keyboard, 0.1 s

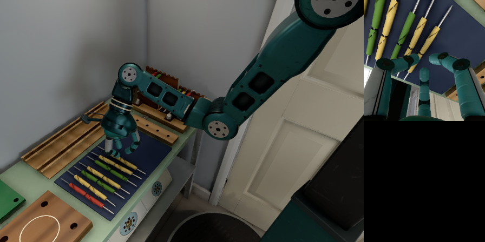R -129 599 503, 0 100 0, 49 0 87, 22, tips 0 -19 153, 17 10 153, -16 9 152. Base. Camera 653, 7 67 74, 99 -10 0

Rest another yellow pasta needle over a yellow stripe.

> f1 x1
